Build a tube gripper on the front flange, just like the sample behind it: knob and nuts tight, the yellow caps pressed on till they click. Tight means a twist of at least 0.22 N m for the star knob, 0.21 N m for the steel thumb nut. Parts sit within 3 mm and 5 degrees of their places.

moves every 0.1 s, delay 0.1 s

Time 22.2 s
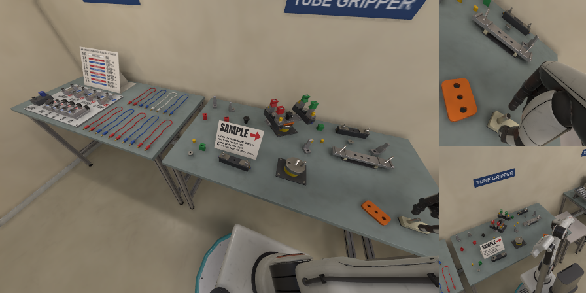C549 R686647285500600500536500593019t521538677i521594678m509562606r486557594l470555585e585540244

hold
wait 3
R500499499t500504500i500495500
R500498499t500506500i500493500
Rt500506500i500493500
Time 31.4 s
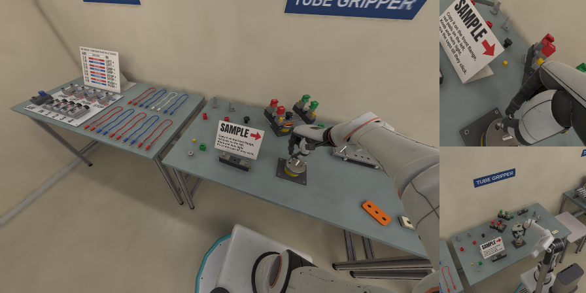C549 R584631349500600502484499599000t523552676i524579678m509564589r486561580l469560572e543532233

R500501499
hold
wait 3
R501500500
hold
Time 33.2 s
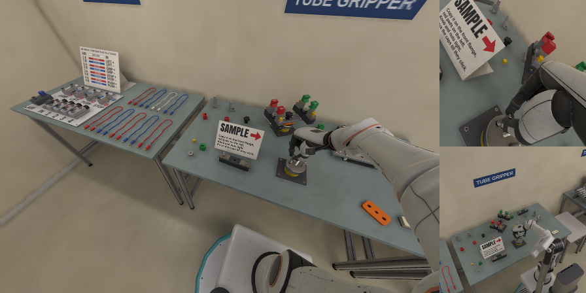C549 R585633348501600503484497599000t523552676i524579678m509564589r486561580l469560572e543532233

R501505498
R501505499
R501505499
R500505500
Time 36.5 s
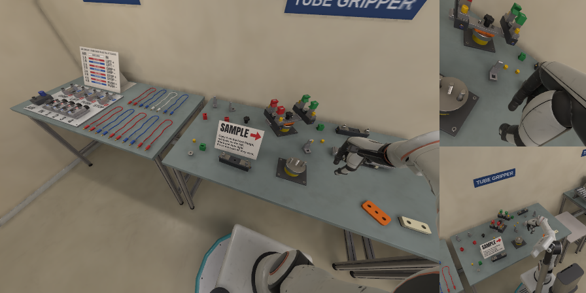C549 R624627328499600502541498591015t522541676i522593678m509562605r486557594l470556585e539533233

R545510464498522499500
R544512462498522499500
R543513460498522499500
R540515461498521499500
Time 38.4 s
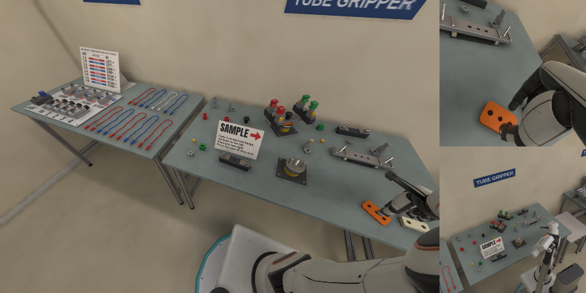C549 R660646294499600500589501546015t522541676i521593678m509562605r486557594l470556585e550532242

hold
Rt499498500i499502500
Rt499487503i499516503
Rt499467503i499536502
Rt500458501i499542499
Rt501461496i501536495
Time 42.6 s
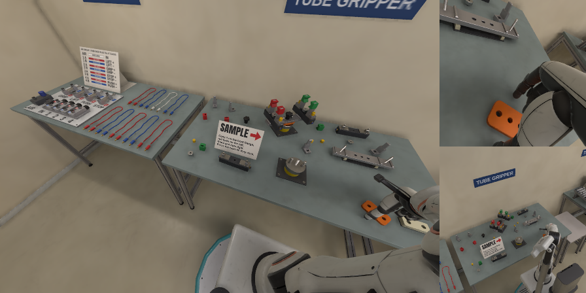C549 R661656297499600500589501546062t522510677i522626678m509562606r486557594l470556585e558532245

R499506499t500509495i500487496
Rt500509488i500487494
Rt500509486i500489491
Rt500504491i501493491
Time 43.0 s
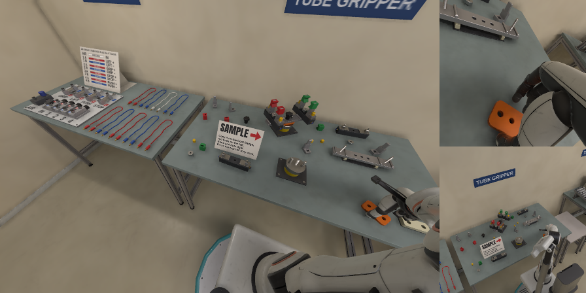C549 R662658297500600501589500546042t522524671i521612674m509562606r486557594l470556585e558532245

Rt500502495i501495491
Rt500502494i501498492
Rt500500499i500500497
R500499499
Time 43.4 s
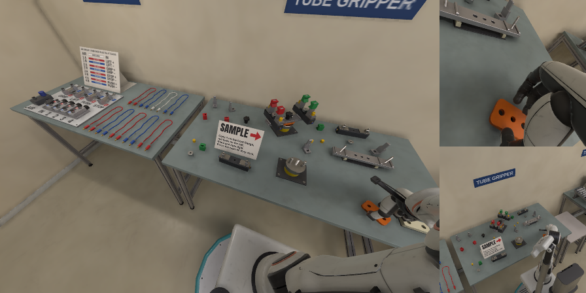C549 R661658297499600500589501546032t522529661i522604663m509562606r486557594l470556585e559533246

Ri500500501
hold
R499499500
hold
hold
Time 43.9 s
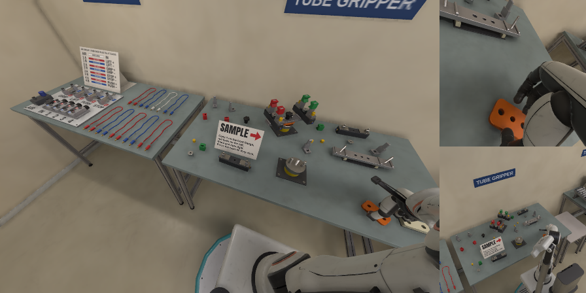C549 R661658297499600500589501546033t522529660i522604661m509562606r486557594l470556585e559533245

R500502499
R500504499
R499505499
R499504500
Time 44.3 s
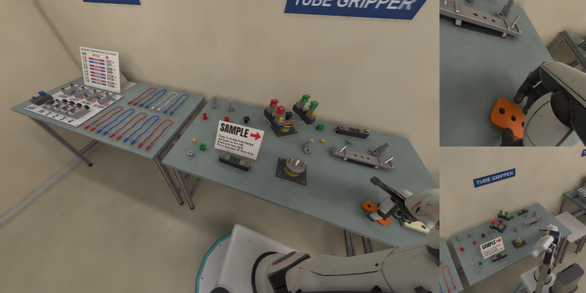C549 R661659297499600500589501546033t522529660i522604661m509562606r486557594l470556585e559533246

R500505500
R500506500
R500500500t499500500
R499499499
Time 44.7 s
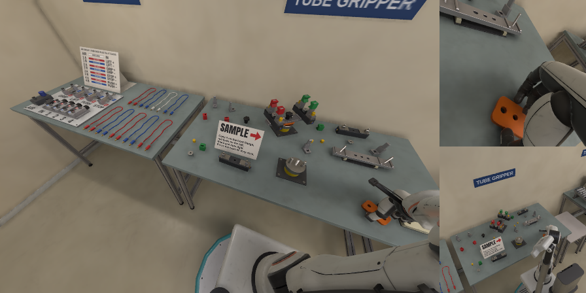C549 R662661297499600500589501546033t522529660i522603661m509562606r486557594l470556585e561533246

hold
Rt501500500
R499500500
hold
Rt500501499
Rt501505494i501495495
hold
Rt500500501i500500501
R500501500t499501503i500498502m500500498r500500498l500500498
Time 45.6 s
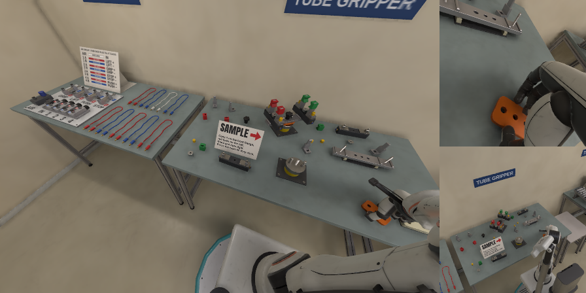C549 R661661297499600500589501546028t523532656i523601657m509562606r486557594l470556585e560533246

Ri500498502m500500496r500500496l500500497
R499501499t500503499i500497498m500500495r500500496l500500496
R499501499m500500496r500501497
Rt500503499r500501498
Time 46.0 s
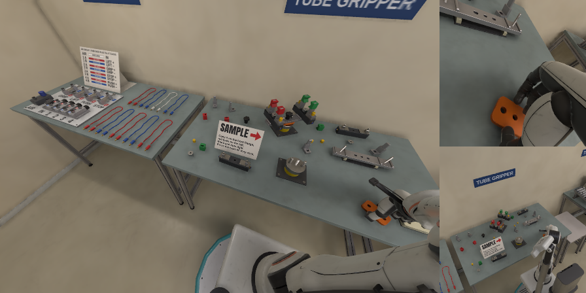C549 R661661297499600500589501546029t523531658i523601660m509562602r486557590l470556582e560533246

R500500500t500503499m500500498l500501499
Rr499500499
hold
R499501500
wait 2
R500495499
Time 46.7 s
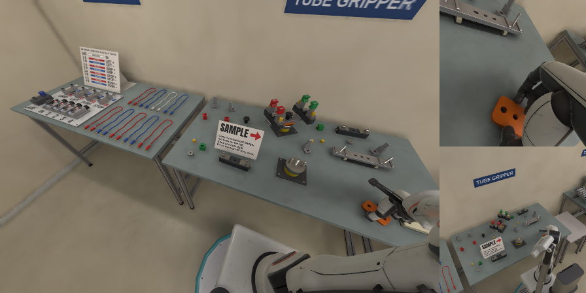C549 R661661297499600500589501546029t522532657i523602659m509562599r485558588l469557580e560533246

R499490499
R496483503
R492477509500498500500t500503499i500497499r500501499l501500499
R485473516500495500500t501504499i501496499m500500498r500501498l501500498
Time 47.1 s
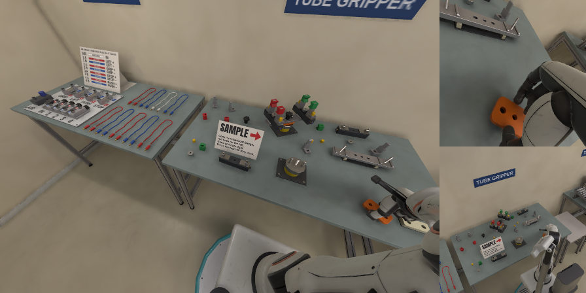C549 R660657297499600500589501546028t523532657i523601658m509562599r485558588l469557580e557532245

R478473521500492500500t501505498i501495498r500501498
R473474526500491500500m500501497r500501498l500500498
R470476527500491500500t500506498i501494498r500501498
R468478528500490501500t500507498m500501498r500501497l500501498
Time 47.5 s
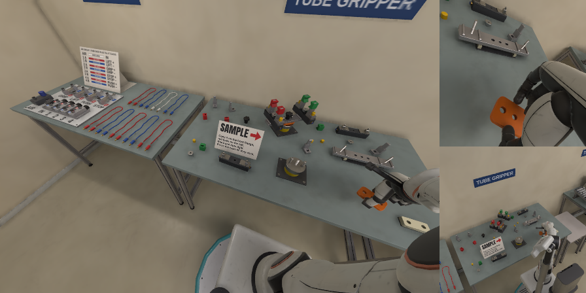C549 R650644307500600500583500556028t523532657i523601658m509563596r486559585l469557577e548532241

R469480528501490501500t500508498i501493498m501500498
R469482528501489501500i501492497m501500497r500501498l501501498
R467483528501489502500t501509497r500501498
R466486527501490502500
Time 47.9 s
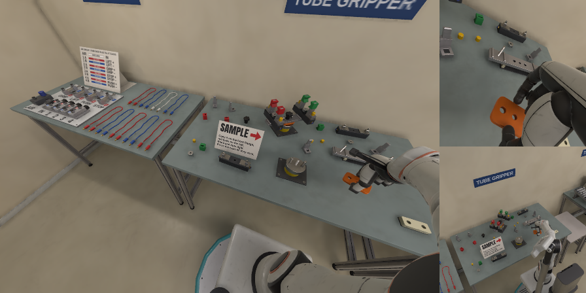C549 R636636319501600499573500569028t523532657i523601658m509563593r486560583l469558575e541532235

R464486526501490501500t500510497i501490497m500501498r500501498l500501498
R462487525501489501500
R460488524501489502500
R461491523501489502500
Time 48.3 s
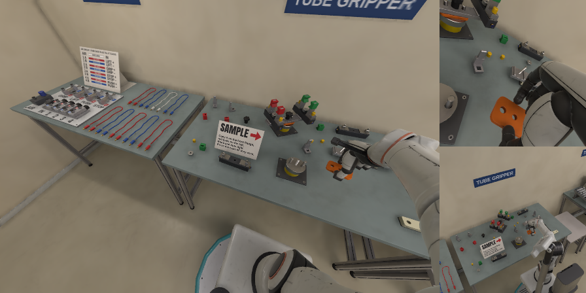C549 R620630330501600499561500579029t523532657i523601658m510564590r486561581l469559573e538533230

R463493522501489502500t501511497m500500499r499500499
R462495521501489502500
R461496520500490501500
R462499517500491501500
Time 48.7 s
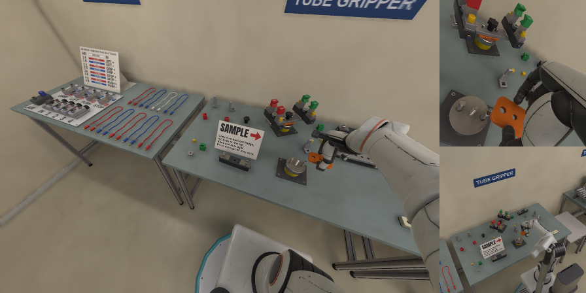C549 R604627340500600499548500588029t523532657i523601658m510564590r485561580l469559573e538534226

R466503514501491502500
R475509509501494502500
R485514505501496501500
R493513502
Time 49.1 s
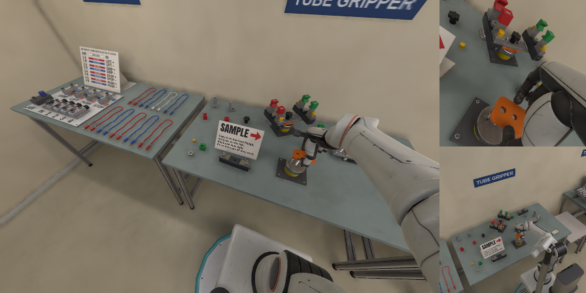C549 R591630345500600499538501592029t523532657i523601658m510564590r485561580l469559573e541534225

R498509500
R500504499
hold
R500500500
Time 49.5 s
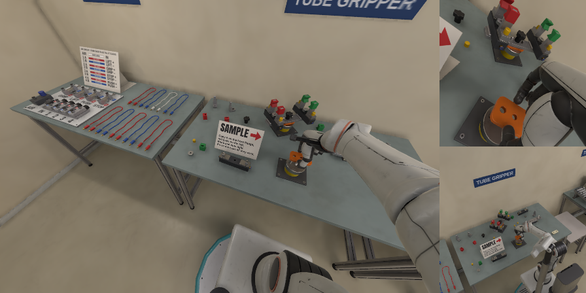C549 R590633345500600500537500593029t523532657i523601658m510564590r485561580l469559573e541533226

hold
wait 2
R501501500501499501500
R501503501502498503500
R501504500503498503500
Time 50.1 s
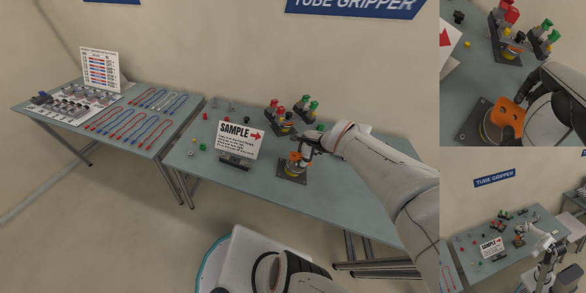C549 R590634345499600500536500593029t523532657i523601658m510564590r485561580l469559573e541533226

R502505499
R501505499
R500505500
R500504500
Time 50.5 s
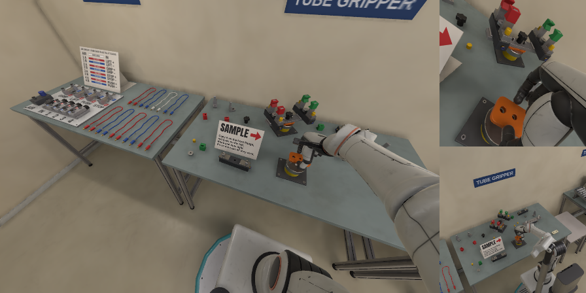C549 R590636345496600503535499594029t523532657i523601658m510564590r485561580l469559573e541533227

R500504500
R500505500
R500506499
R500506499
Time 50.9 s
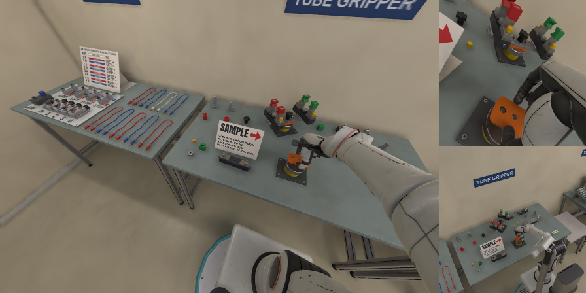C549 R590638346496600503535499594029t523532657i523601658m510564590r485561580l469559573e542533228

R500506499
R500505499
R500505499
R500505500
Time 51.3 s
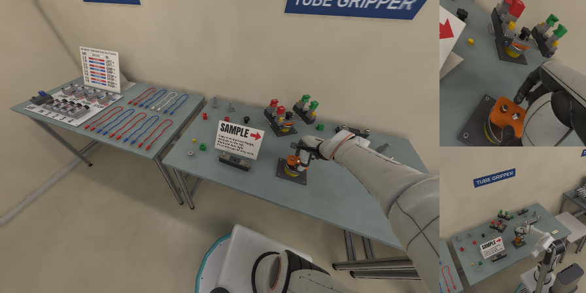C549 R590641345496600503535499594029t523532657i523601658m510564590r485561580l469559573e542533229

R500504501
R500504500
R500505500
R500506500
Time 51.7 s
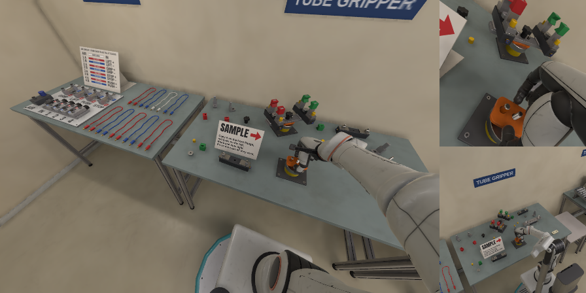C549 R590643346496600503535499594029t523532657i523601658m510564590r485561580l469559573e543533231

R500506500
R500506500
R500499500
R500499500
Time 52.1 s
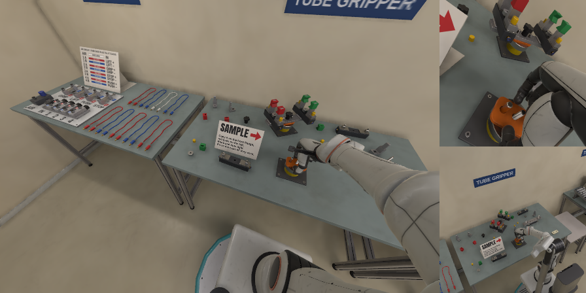C549 R590645346496600503535498594029t523532657i523601658m510564590r485561580l469559573e544532232

hold
hold
hold
hold
R500499500t500510497i501491497
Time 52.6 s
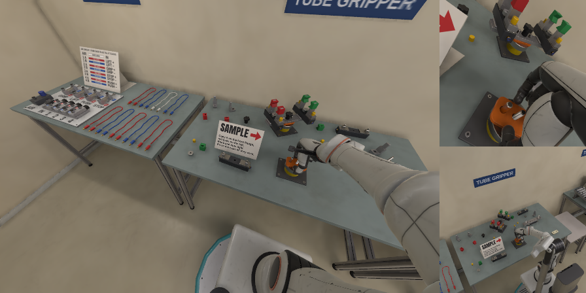C549 R590645346496600503535499594029t523532657i523601658m510564590r485561580l469559573e543532232

R499498500t500504499i501496499
Rt500500501i500500501
R500498500t499499502i500501502
R500498500t499499503i499502504
